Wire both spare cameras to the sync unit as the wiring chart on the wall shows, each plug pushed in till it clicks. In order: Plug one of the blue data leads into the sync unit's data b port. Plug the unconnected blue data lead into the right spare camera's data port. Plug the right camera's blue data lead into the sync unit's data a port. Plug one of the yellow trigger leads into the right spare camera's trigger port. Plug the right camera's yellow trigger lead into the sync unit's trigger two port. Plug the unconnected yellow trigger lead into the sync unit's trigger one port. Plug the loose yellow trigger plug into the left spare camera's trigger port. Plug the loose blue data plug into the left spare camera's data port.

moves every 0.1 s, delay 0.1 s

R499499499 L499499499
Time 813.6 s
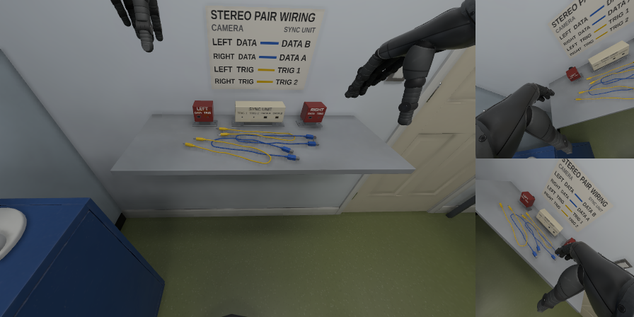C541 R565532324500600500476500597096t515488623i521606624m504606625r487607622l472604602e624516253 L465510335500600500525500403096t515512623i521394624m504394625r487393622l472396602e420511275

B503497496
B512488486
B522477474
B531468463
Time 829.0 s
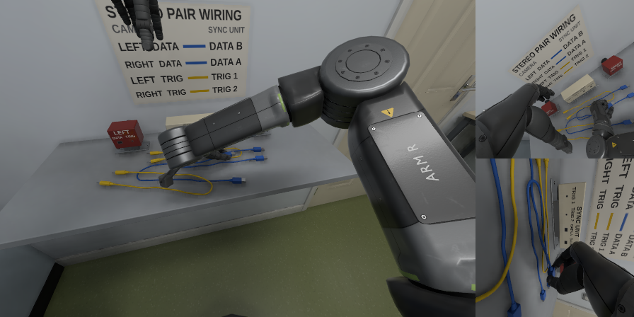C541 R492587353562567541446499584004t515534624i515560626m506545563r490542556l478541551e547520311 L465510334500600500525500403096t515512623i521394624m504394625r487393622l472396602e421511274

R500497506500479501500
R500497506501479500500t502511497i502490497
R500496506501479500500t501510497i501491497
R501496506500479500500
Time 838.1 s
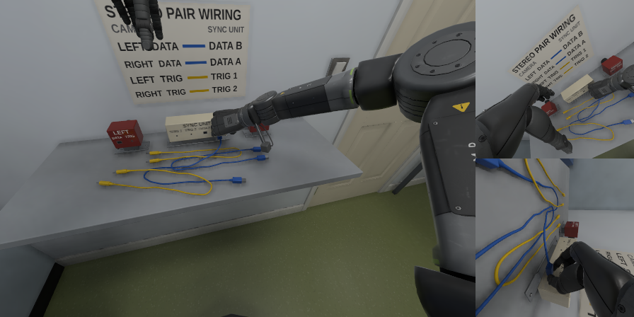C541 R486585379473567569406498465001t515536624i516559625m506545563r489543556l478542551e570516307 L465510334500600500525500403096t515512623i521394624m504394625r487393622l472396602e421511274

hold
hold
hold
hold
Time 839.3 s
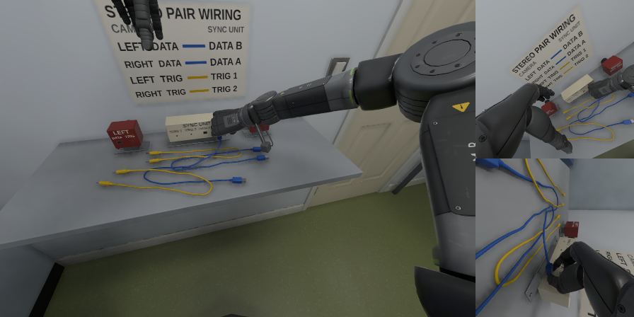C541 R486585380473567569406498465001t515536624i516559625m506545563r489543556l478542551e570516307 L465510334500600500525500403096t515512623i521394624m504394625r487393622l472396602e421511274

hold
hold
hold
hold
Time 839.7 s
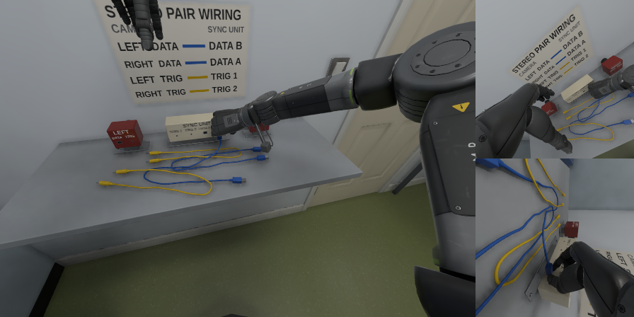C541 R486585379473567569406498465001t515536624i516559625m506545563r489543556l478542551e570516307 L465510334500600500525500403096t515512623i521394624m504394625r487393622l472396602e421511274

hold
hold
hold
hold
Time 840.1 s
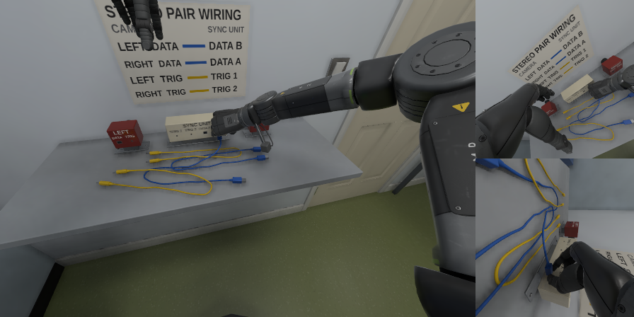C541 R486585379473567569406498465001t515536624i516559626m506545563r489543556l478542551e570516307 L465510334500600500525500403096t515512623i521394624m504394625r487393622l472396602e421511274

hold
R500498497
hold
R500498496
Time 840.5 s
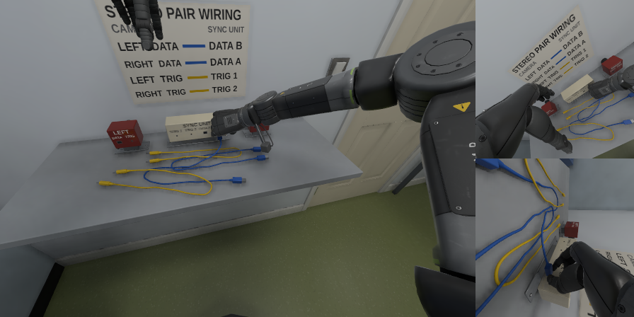C541 R486585379473567569406498465002t515535624i516560626m506545563r489543556l478542551e570516307 L465510334500600500525500403096t515512623i521394624m504394625r487393622l472396602e421511274

hold
hold
hold
hold
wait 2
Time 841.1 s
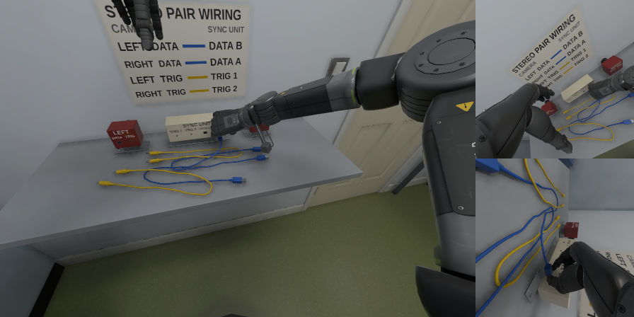C541 R486585379473567569406498465003t515535624i515561626m506545563r489543556l478542551e570516307 L465510334500600500525500403096t515512623i521394624m504394625r487393622l472396602e421511274

hold
hold
hold
hold
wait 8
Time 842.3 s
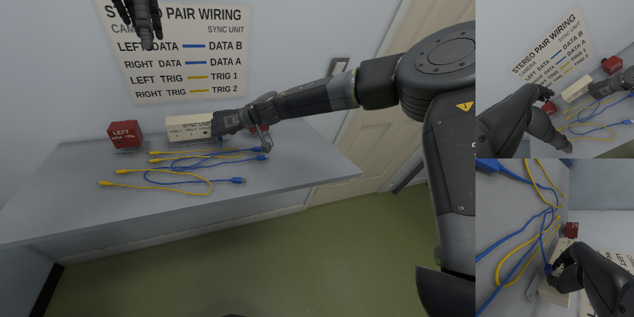C541 R486585379473567569406498465003t515535624i515561626m506545563r489543556l478542551e570516307 L465510334500600500525500403096t515512623i521394624m504394625r487393622l472396602e421511274

hold
hold
hold
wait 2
Rt502510497
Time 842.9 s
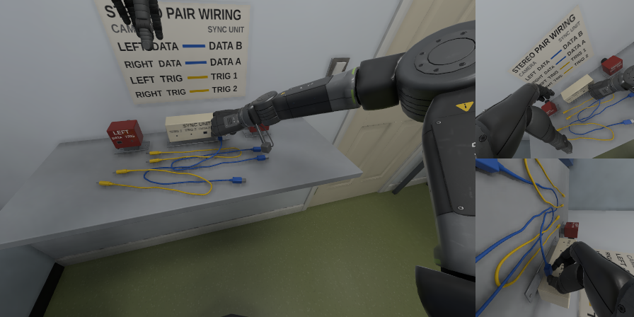C541 R486585379473567569406498465003t515535624i515561626m506545563r489543556l478542551e570516307 L465510334500600500525500403096t515512623i521394624m504394625r487393622l472396602e421511274

hold
hold
hold
hold
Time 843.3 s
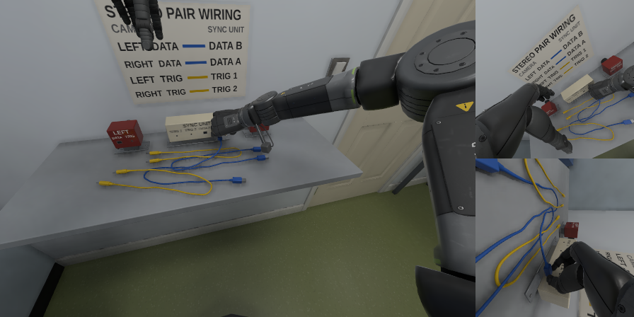C541 R486585379473567569406498465003t516535624i515561626m506545563r489543556l478542551e570516307 L465510334500600500525500403096t515512623i521394624m504394625r487393622l472396602e421511274

hold
hold
hold
hold
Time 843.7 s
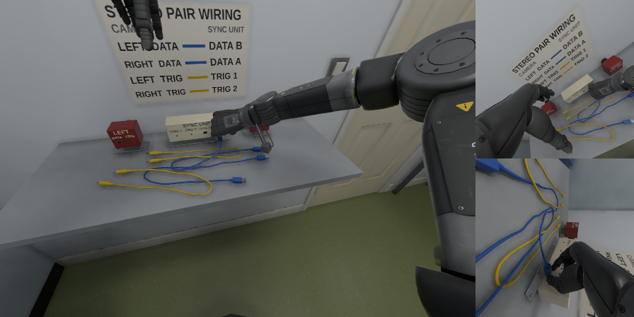C541 R486585379473567569406498465003t516535624i515561626m506545563r489543556l478542551e570516307 L465510334500600500525500403096t515512623i521394624m504394625r487393622l472396602e421511274

hold
Rt500505498i501493498
Rt499504498i501494498
Rt499498502i500501502m500498512r501497511l501497509
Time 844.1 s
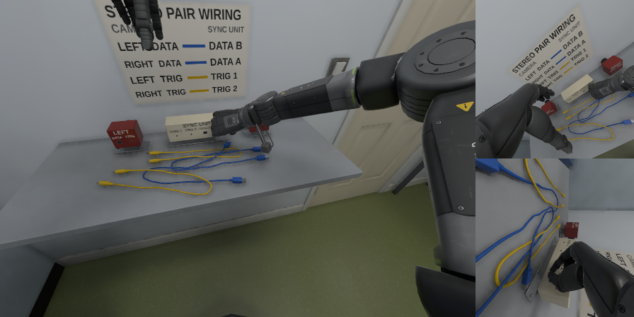C541 R486585379473567569406498465000t516541622i517553624m506545563r489543556l478542551e570516307 L465510334500600500525500403096t515512623i521394624m504394625r487393622l472396602e421511274

Ri500501502
Rt499500501i500499501
R500499497t499503501i500496500r500500502
R501498493500501500500t500505498i501494498m500501500
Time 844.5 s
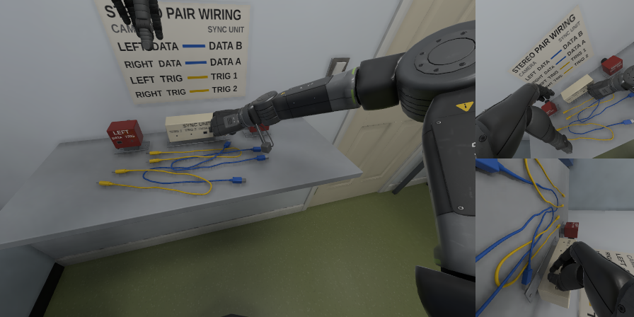C541 R486585378473567569406498465000t515540625i516553626m506543574r490540566l479539559e570516307 L465510334500600500525500403096t515512623i521394624m504394625r487393622l472396602e421511274

R502498489500502500500t501513495i502486495m500500497r500500497l500500498
R503499485500503499500t502520492i504480492l501500497
R503503483500503499500t502519493m500500497r500500497
R503507483500503499500m500500497r500500497l501501497
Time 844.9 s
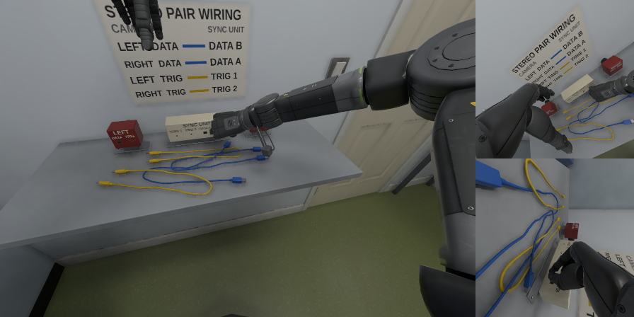C541 R487586373476567570405499469000t514542624i517551625m506543571r490540563l479539557e573514305 L465510334500600500525500403096t515512623i521394624m504394625r487393622l472396602e421511274

R503511484500504500500i504481492m500500497r500500497
R502515486500504500500t502516494i503484493m500500497r500500497l500500498
R500516487500503499500t502514495i502487495m500500497r500500497l500500498
R500516489500503499500t502515495i502486495m500500497r499501498
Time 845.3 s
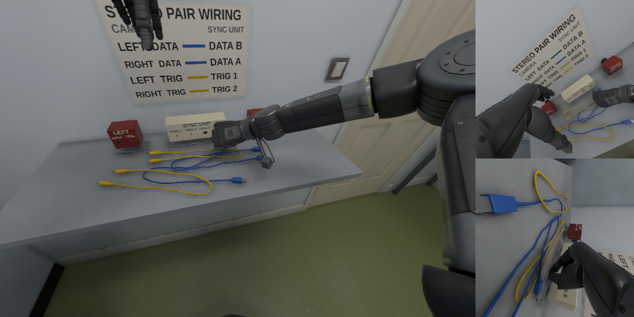C541 R488591368479567571404499473000t514541624i517551625m506543567r491540560l479540554e577517306 L465510334500600500525500403096t515512623i521394624m504394625r487393622l472396602e421511274

R500513491t503520493i504482492m500500497r499501498l500501498
R502510495t502512496i502490496m500501498
R501506497t503522492i504481491m500501500r500502499l500501500
Rm500501499l500501499
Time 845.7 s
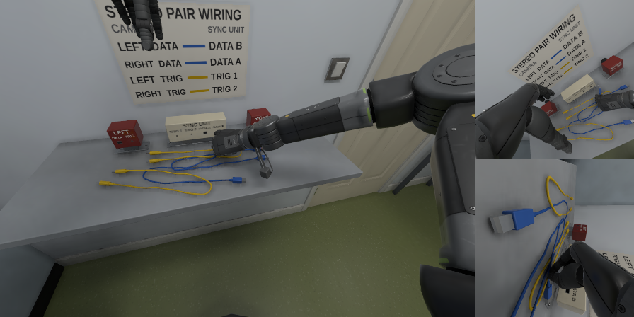C541 R488595367481567572403499475000t514542625i517551625m506544565r490541558l478541552e579521307 L465510334500600500525500403096t515512623i521394624m504394625r487393622l472396602e421511274

R500503498r500501499
Rr500501498
Rm500500499
hold
Rt503514494i502486494m500500501r500500501l500499501
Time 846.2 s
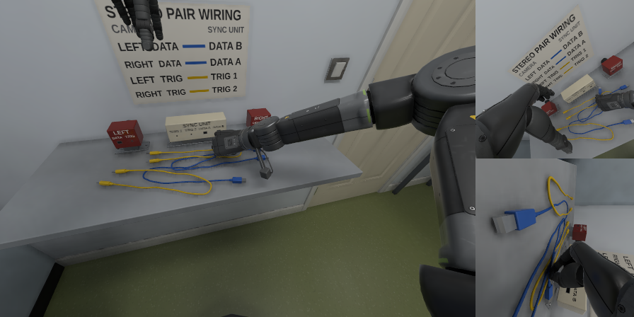C541 R489595367481566572403499475000t513542625i517551625m506545563r490543556l478542551e579521307 L465510334500600500525500403096t515512623i521394624m504394625r487393622l472396602e421511274

Rt502497498i500503499m500499506r500499504l500500503
Rt502484500i499515500m500499509r500498508l501498507
Rt502480500i499520500m500500506r500499505l500499504
Rt501481500i498522500m500500502
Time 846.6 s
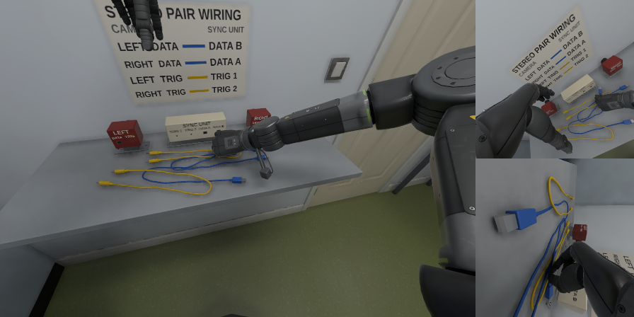C541 R489596367481567572403499475007t515530624i516559624m507544571r490541563l478540557e579521307 L465510334500600500525500403096t515512623i521394624m504394625r487393622l472396602e421511274

Rt500492500i499519500m500500502r500500502l500500502
Ri499515500
Ri500510501
Rt500501500m500500501r500500502
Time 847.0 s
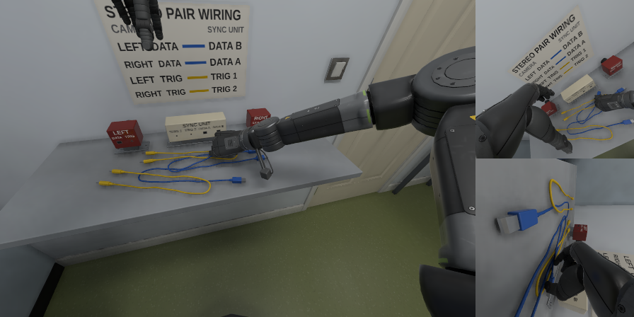C541 R489596367481567572403499475023t515522624i514576624m507544573r490541565l478540559e579521307 L465510334500600500525500403096t515512623i521394624m504394625r487393622l472396602e421511274

R499500499l501499501
Ri500502501r500499501
R499500499i501500502
Ri501499502
Ri501498501
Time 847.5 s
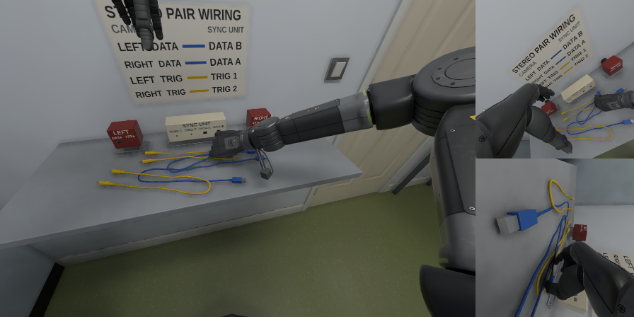C541 R489595367480567572403499474022t515522624i515576626m507544574r490540566l479539560e579521308 L465510334500600500525500403096t515512623i521394624m504394625r487393622l472396602e421511275

hold
R500497499i501498500
R500489497i501497500
R500480496i501496500
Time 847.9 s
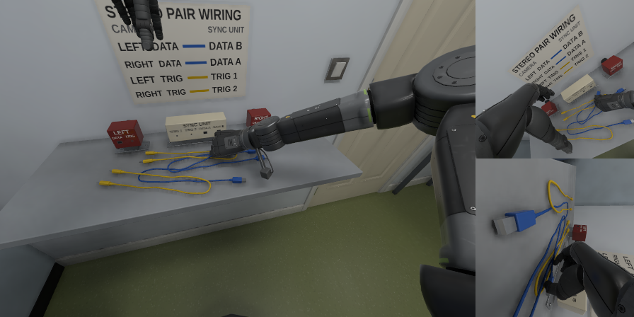C541 R489594366481567572403499474022t515522624i515574626m507544574r490540566l479539560e579520307 L465510334500600500525500403096t515512623i521394624m504394625r487393622l472396602e421511274

R500473495
R500475495i499498499
R500485496
hold
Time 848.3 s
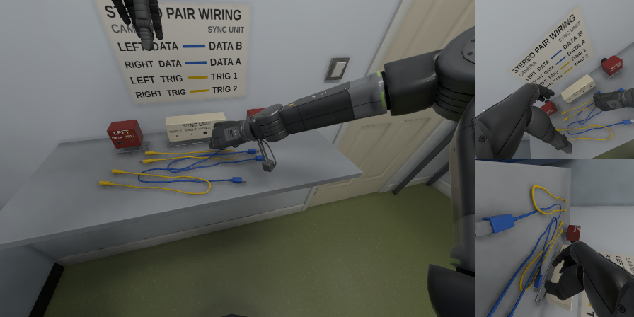C541 R489586365481567572403499474020t515522624i515571625m507544574r490540566l479539560e578512303 L465510334500600500525501403096t515512623i521394624m504394625r487393622l472396602e421511274

hold
hold
R499498499500503500500t500501500i500499500
R499497499500506500500t500504500i500496500
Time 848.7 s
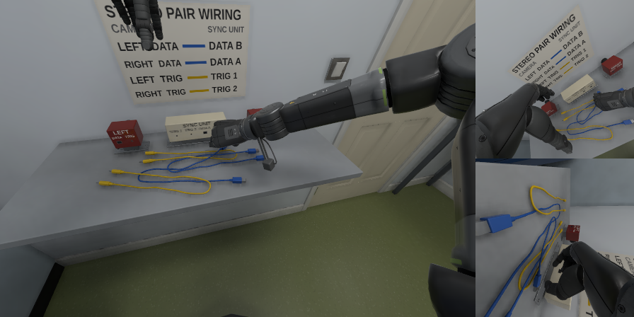C541 R489586365482567572403499477019t515523624i515570625m507544574r490540566l479539560e578512302 L465510334500600500525500403096t515512623i521394624m504394625r487393622l472396602e421511274

R498496500500511500500
R497496501500515500500
R496496502500518500500t501512497i502488497m500500498r500501498l500500498
R496495503500519500500t500501500i500498500m500500501r500501500l500500499e485497503
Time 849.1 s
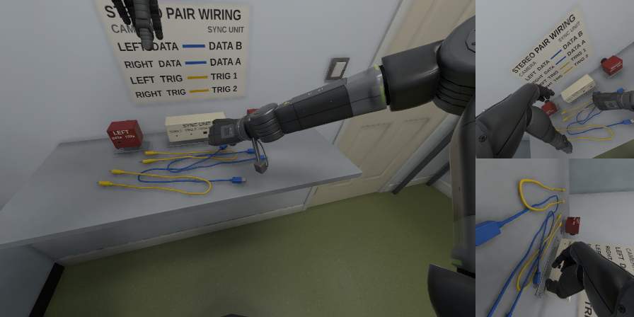C541 R489585366495567574400499494010t516528624i516564625m507544573r490540566l479539559e574510302 L465510334500600500525500403096t515512623i521394624m504394625r487393622l472396602e421511274

R496495503500519500500t500508498i501492498m500500499r500500499l500500499e486501505
R496496503500519500500t499495502i499506502m500500501r500500501l500500501e487504506
R497495503501519500500i499505501e485506507
R496494503501519499500e484507508
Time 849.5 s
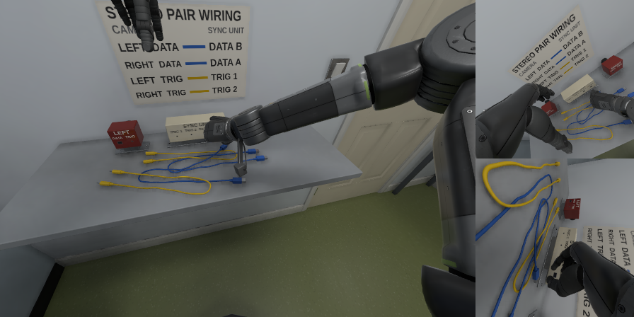C541 R488584368514567572402499520010t515529624i515565625m507544574r490540566l479539559e569510304 L465510334500600500525500403096t515512623i521394624m504394625r487393622l472396602e421511274

R496494504501519499500t500498500e483507508
R497496504500519500500e482510509
R497500505500518500500e484513510
R497503505500515500500e485516511
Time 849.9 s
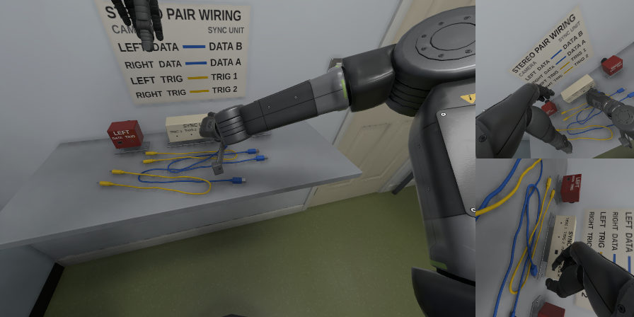C541 R488583369532567567410499544013t515527624i515566625m507544574r490541566l479539559e562514308 L465510334500600500525500403096t515512623i521394624m504394625r487393622l472396602e421511274

R497511506500510500500e487518511
R498516506501506500500e489514508
R499516505e491511506
R500511503e496508504
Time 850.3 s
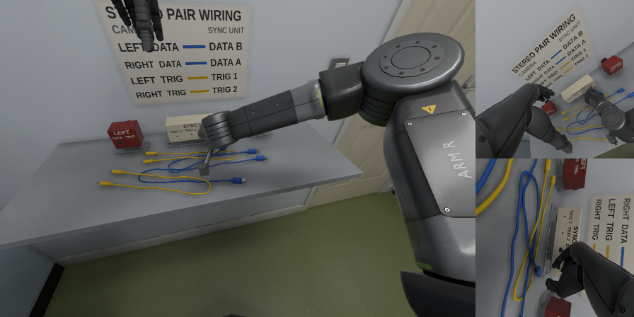C541 R487588372539567563415499553013t515527624i515566625m507544574r490541566l479539559e558520311 L465510334500600500525500403096t515512623i521394624m504394625r487393622l472396602e421511274

R500505501500500500500
hold
hold
hold
R500503500
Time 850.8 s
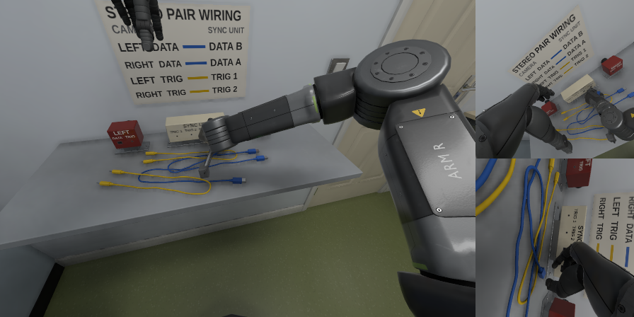C541 R487590372539567563415499553013t515527624i515566625m507544574r490541566l479539559e557521312 L465510334500600500525500403096t515512623i521394624m504394625r487393622l472396602e421511274

R501508501
R502513502
R502514503e503515506
R501512502e503518507
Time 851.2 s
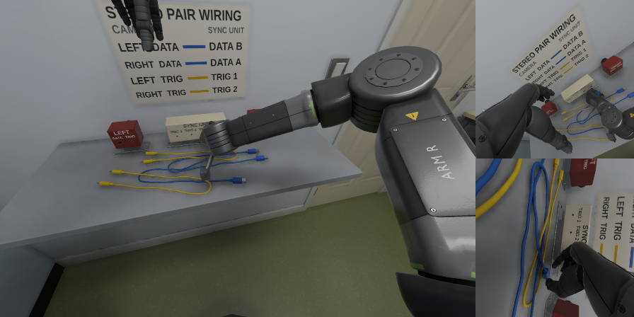C541 R488595374539567563415500553013t515527624i515566625m507544574r490541566l479539559e558524313 L465510334500600500525500403096t515512623i521394624m504394625r487393622l472396602e421511274

R500509501e503516506
R501505501
R501505500
R501505501
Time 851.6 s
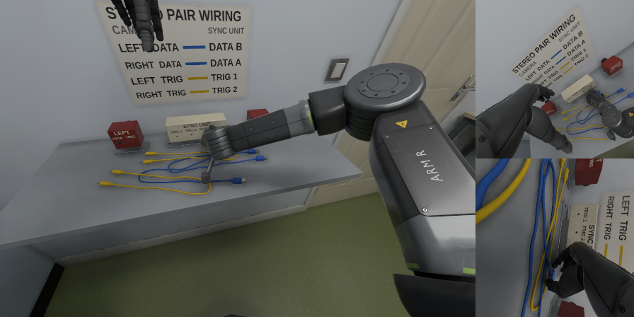C541 R488597374539567563415499553013t513527624i515566625m507544574r490541566l479539559e558529315 L465510334500600501525501403096t515512623i521394624m504394625r487393622l472396602e421511275

R501504501t503500500
Rt504500500
Rt505501501
hold
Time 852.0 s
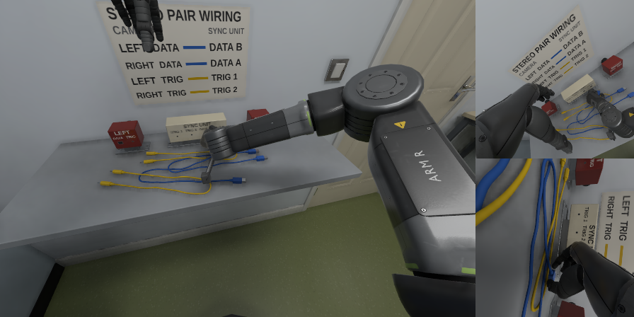C541 R488597374539567563415499553013t512526624i515566625m507544574r490541566l479539559e558529315 L465510335500600500525500403096t515512623i521394624m504394625r487393622l472396602e421511275

Rt503505500i500497500
Rt503506500i500496500
R502504501t503506500
Rt503506500i500495500
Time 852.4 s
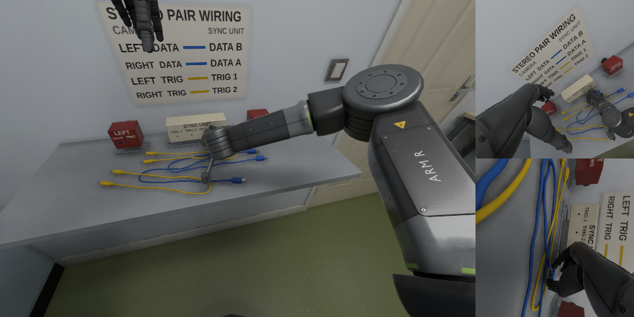C541 R488597375539567563415499553010t512529625i515564625m507544574r490541566l479539559e558529315 L465510335500600500525500403096t515512623i521394624m504394625r487393622l472396602e421511275

Rt503507500
Rt504507500i501495500
Rt503508500i501493500
Rt503509499i500498499
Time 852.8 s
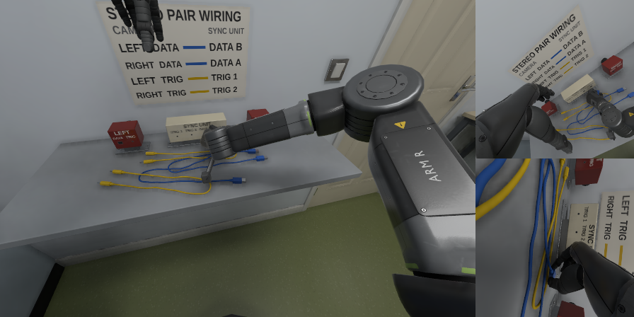C541 R488597375539567564415499553005t512533626i515561627m507544574r490541566l479539559e558529315 L465510335500600500525500403096t515512623i521394624m504394625r487393622l472396602e421511275

Rt504510498i502491498
Rt505517495i503483495m500500497r500500497l500501498
Rt505523492i504477492l501500497
Ri504477491m500500497r500500497l501500497
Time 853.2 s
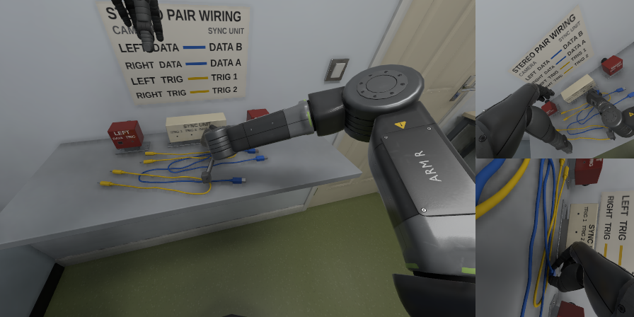C541 R488597375539567564415499553002t512536625i515561626m507544571r490541563l479539557e558529315 L465510335500600500525500403096t515512623i521394624m504394625r487393622l472396602e421511275

Rt505522492m500500497r500500497l501501498
Rm500500497l500500498
Rm500500497r500500497l500500498
Rm500500497l500500498
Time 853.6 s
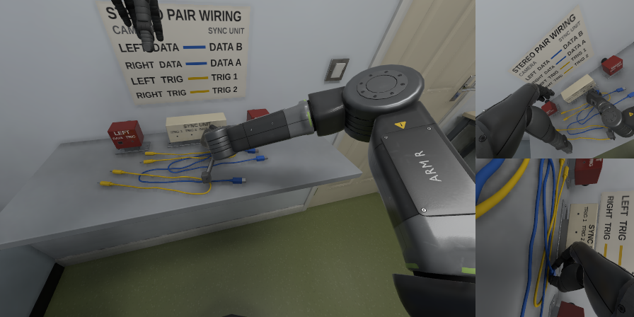C541 R488597375539567564415498553001t512536625i515561626m507544568r491540560l479540555e558529315 L465510335500600500525500403096t515512623i521394624m504394625r487393622l472396602e421511275

R502503498m500500497r500500497l500501498
R502501499
R502497498m500500497r499501498l500501498
R501492497
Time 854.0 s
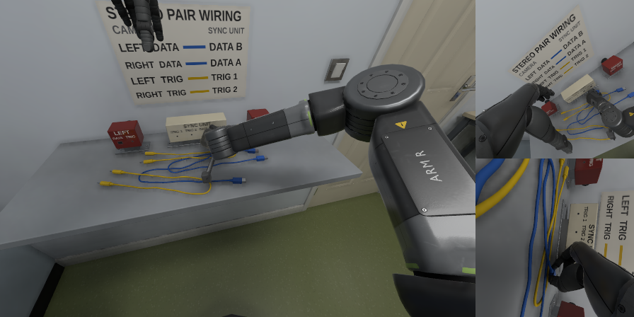C541 R488596375539567563415499553001t512536625i515561626m507544565r490541558l479541553e559529315 L465510334500600500525500403096t515512623i521394624m504394625r487393622l472396602e421511275

R500485495
R498480494t504516494i503483494m500501499r500501499l500501499
R498482494t503512496i502488496
Rr500501499
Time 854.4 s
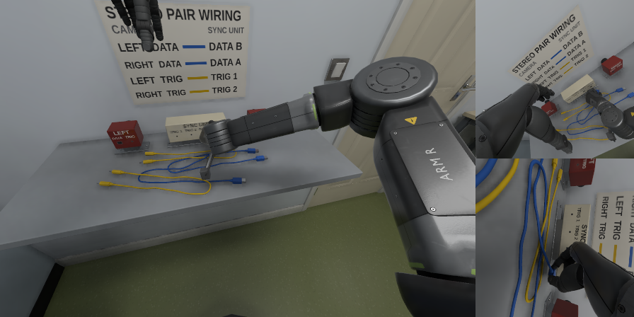C541 R488591373539567563415499553003t513535625i516560626m507545563r490542557l478542551e560525313 L465510334500600500525500403096t515512623i521394624m504394625r487393622l472396602e421511274

Rr500501499
hold
hold
hold
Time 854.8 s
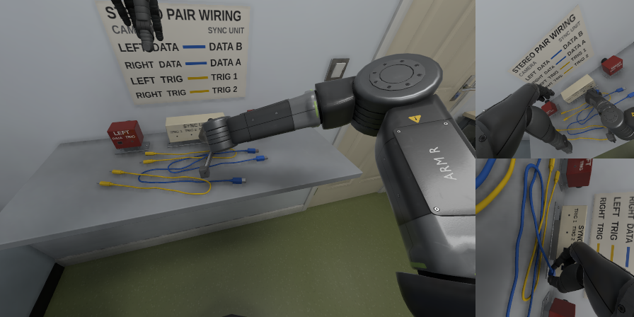C541 R487590373539567563415499553003t513535625i516561626m507545563r490543556l478542551e560525313 L465510334500600500525500403096t515512623i521394624m504394625r487393622l472396602e421511274

R501498498500497500500
R501497497500493500500
R503495496501488501500e519498497
R504494495501484501500e525499496
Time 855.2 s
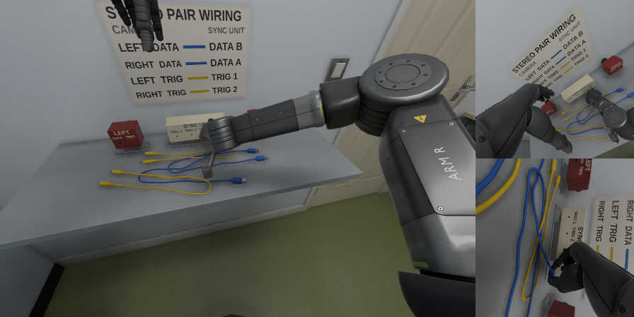C541 R488589372531567567410499543003t513535625i516561626m507545563r490543556l478542551e563525313 L465510334500600500525500403096t515512623i521394624m504394625r487393622l472396602e421511274

R504494494501482502500e529500495
R503493494501481502500e529500494
R503493494501480502500
R503493494501480502500t503512497
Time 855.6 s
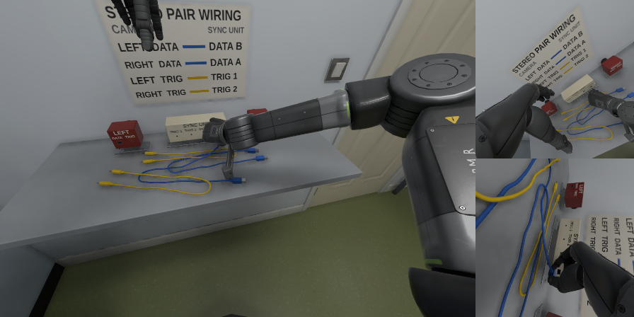C541 R488587370514567573402496521003t513535625i516561626m507545563r490543556l478542551e574524310 L465510334500600500525500403096t515512623i521394624m504394625r487393622l472396602e421511274

R503493494501481502500
R503493494501481501500
R503494495501481501500
R502495496501482502500t502513496
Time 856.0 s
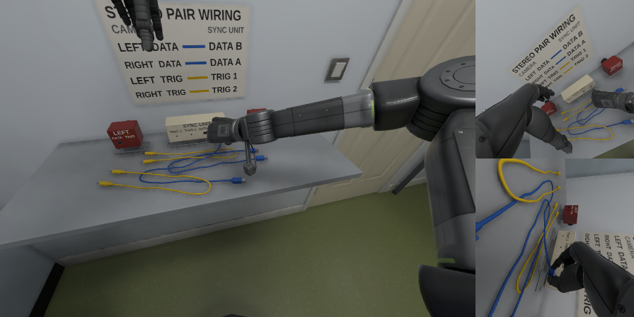C541 R488584369490565575400494492003t514535625i516561626m507545563r490543556l478542551e582523307 L465510334500600500525500403096t515512623i521394624m504394625r487393622l472396602e421511274

R501498500500485502500t501513496
R499501505500489501500
R497504511
R496506513500498500500
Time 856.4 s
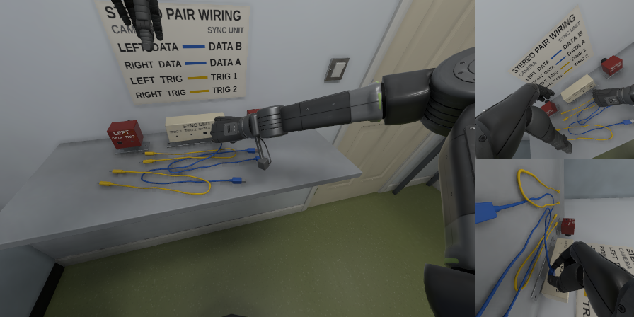C541 R487586371480565573402493480003t513535625i516561626m507545563r490543556l478542551e581520306 L465510334500600500525500403096t515512623i521394624m504394625r487393622l472396602e421511274

R497505511
R499501507
hold
hold
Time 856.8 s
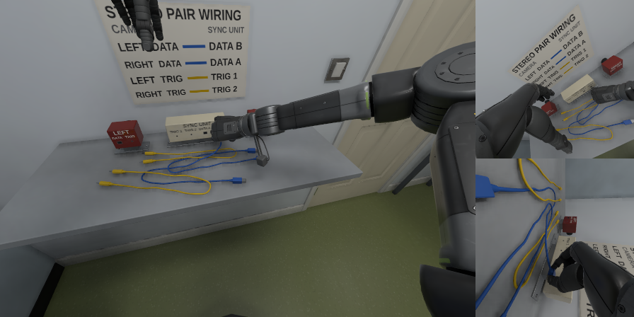C541 R487587374480565573402493479003t513535625i516561626m507545563r490543556l478542551e578520307 L465510334500600500525500403096t515512623i521394624m504394625r487393622l472396602e421511274

hold
hold
hold
hold
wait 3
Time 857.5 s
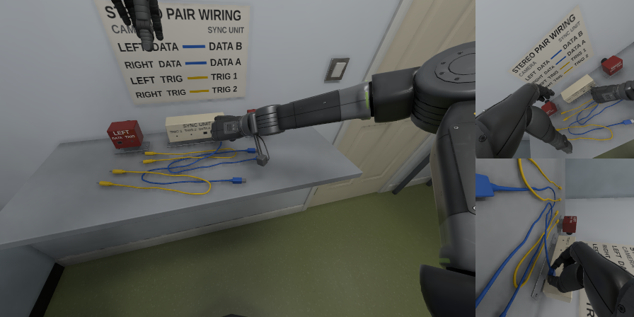C541 R487587374480565573402493479003t513535625i516561626m507545563r490543556l478542551e578520307 L465510334500600500525500403096t515512623i521394624m504394625r487393622l472396602e421511274

hold
hold
hold
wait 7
R499498500500498500500
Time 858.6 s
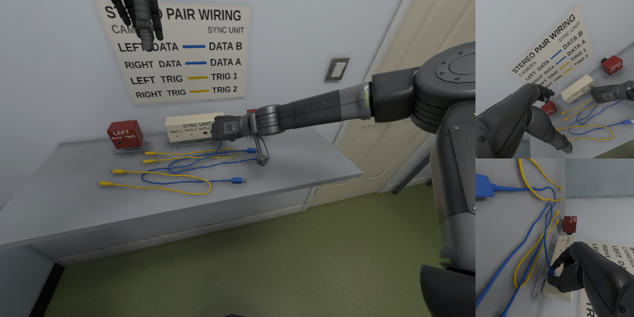C541 R487587374480565573402493479003t513535625i516561626m507545563r490543556l478542551e578520307 L465510334500600500525500403096t515512623i521394624m504394625r487393622l472396602e421511274

R499498501500496499500
R498497501
R498498501
R499499502t500512496
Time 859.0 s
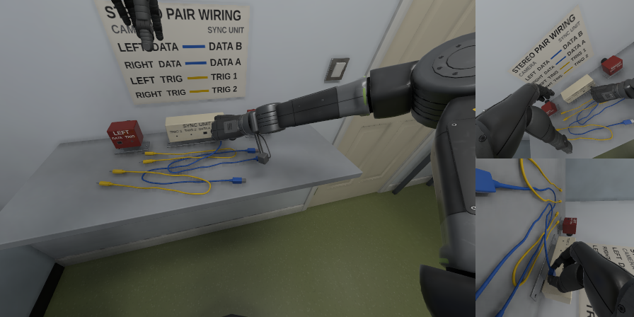C541 R487586375478565572403494476003t513535625i516561626m507545563r490543556l478542551e575517306 L465510334500600500525500403096t515512623i521394624m504394625r487393622l472396602e421511274

R499499503
R498499503
R498498504501500500500t501513496i502487496
R498497506t501516495i502485495
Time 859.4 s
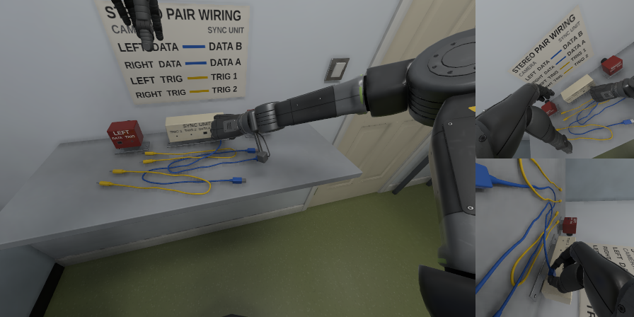C541 R486586376478565572403493476003t513535625i516560626m507545563r490543556l478542551e574517307 L465510334500600500525501403096t515512623i521394624m504394625r487393622l472396602e421511275

R498497507t501518495i503483495
Rt500520494i503482494
Rt501520493i503481493
Rt502519492i502481492
